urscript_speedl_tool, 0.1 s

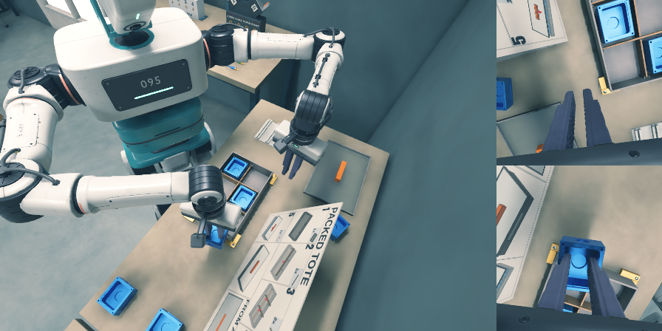R -63 645 212, -1 100 0, -95 0 30, 25. L 149 600 382, 0 100 0, -79 0 62, 13. Base. Camera 1629, 4 83 56, 100 -4 0

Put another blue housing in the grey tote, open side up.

speedl(in_tool([-0.200, -0.010, 0.046, 0.02, 0.04, 0.64]), a=5) # right
rq_move(195) # right
speedl(in_tool([0.000, 0.000, 0.000, 0.00, 0.00, 0.00]), a=5) # left
rq_move(228) # left
set_base([0.000, 0.000, 0.00])
